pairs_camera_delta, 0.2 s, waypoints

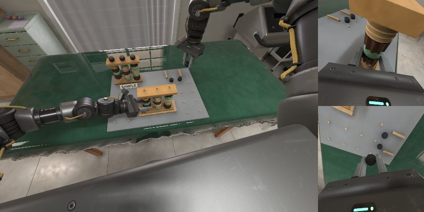R 156 -230 640, 0 54 84, -68 -62 40, 28. L -63 -9 634, 83 -9 55, 40 77 -49, 45. Camera 598, 0 -54 -84

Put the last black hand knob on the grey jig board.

R: position x=+14 y=-4 z=+38 rotation rx=+0.0 ry=+5.1 rz=+8.0 grip=-7 | L: position x=+0 y=+1 z=+3 rotation rx=-0.2 ry=-0.4 rz=+0.3 grip=-10
